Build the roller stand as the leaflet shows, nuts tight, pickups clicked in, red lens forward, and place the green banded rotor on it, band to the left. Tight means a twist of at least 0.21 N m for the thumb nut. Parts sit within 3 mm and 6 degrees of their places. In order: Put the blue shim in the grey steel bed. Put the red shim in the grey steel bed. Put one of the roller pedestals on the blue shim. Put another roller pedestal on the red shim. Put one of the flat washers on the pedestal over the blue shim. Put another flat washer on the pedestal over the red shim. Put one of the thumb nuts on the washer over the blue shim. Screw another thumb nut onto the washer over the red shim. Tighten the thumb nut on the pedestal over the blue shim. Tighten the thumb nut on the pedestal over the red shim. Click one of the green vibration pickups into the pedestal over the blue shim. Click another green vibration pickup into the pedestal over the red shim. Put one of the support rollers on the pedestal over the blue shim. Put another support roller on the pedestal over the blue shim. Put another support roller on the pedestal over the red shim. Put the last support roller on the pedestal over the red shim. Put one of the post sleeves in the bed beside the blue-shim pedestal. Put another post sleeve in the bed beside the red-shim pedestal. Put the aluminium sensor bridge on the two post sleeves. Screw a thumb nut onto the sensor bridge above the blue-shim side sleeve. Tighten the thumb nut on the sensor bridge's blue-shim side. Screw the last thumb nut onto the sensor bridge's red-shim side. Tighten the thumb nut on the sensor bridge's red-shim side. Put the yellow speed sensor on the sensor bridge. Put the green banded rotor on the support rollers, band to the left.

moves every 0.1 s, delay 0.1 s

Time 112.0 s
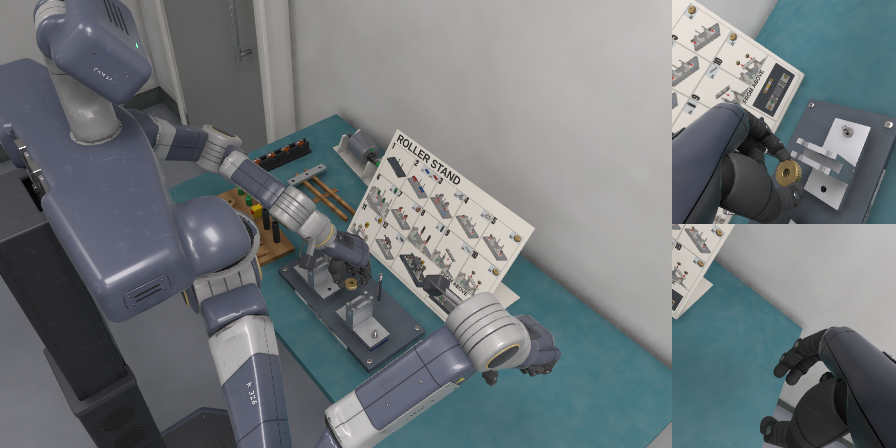C546 R557692363500600499580501560041t515519624i523574626m506575625r490540566l478539560e480681315 L509748441499600500400499502011t515471624i515434625m507456563r490457557l478459552e433706506

L527517466500507499500r500500499l500499499
L521527474500505498500
L511528486
L503521497499501499500
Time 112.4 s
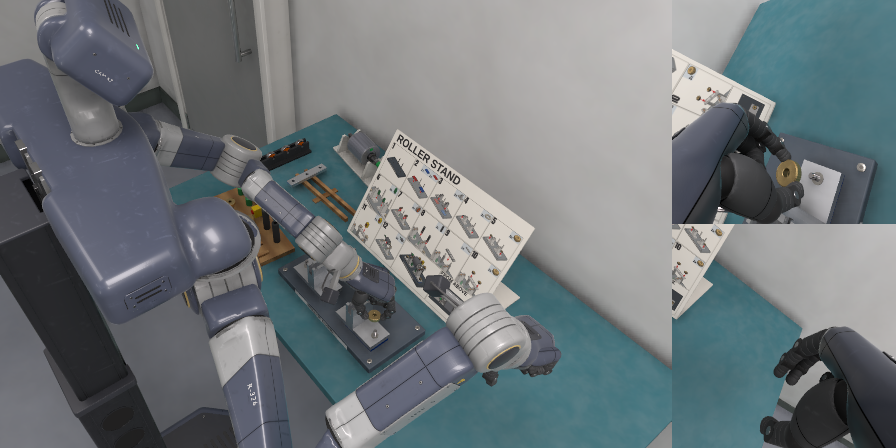C546 R557692363500600500580501560041t515519624i523574626m506575625r490540566l478539560e480681315 L516758431500600501400500508011t515471624i516434625m507455563r490457556l478458551e441706496

L500511502
L499503502t501491498i500509498
L499500501t501495499i500505499
Lt501496499i500504499m500501502r500500501l501501501
